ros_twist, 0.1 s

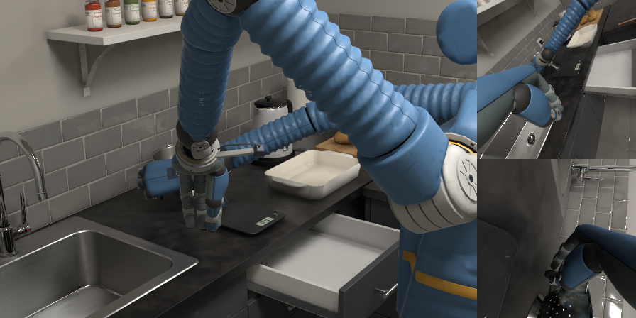R 1077 -134 941, 68 -53 -50, 62 79 0, 9, tips 26 58 199, 37 93 200, 7 93 200, -22 95 193. L 579 200 1092, 4 -5 -100, -69 72 -7, 0, tips 26 -70 196, 37 -87 200, 8 -82 198, -22 -85 194. Camera -345 1253 1727, 59 -74 -33, -79 -62 -3

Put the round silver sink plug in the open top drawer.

right_twist: {linear: {x: 0.000, y: 0.000, z: 0.000}, angular: {x: 0.00, y: 0.00, z: 0.00}}
right_gripper: {position: 0.000}
right_thumb: {thumb_x: 0.000, thumb_y: 0.000, thumb_z: 0.000}
right_index: {index_x: 0.000, index_y: -0.017, index_z: 0.000}
right_middle: {middle_x: 0.000, middle_y: -0.018, middle_z: 0.000}
right_ring: {ring_x: 0.000, ring_y: -0.014, ring_z: 0.000}
left_twist: {linear: {x: 0.000, y: 0.000, z: 0.000}, angular: {x: 0.00, y: 0.00, z: 0.00}}
left_gripper: {position: 0.000}
left_thumb: {thumb_x: 0.000, thumb_y: 0.000, thumb_z: 0.000}
left_index: {index_x: 0.000, index_y: 0.000, index_z: 0.000}
left_middle: {middle_x: 0.000, middle_y: 0.000, middle_z: 0.000}
left_ring: {ring_x: 0.000, ring_y: 0.000, ring_z: 0.000}
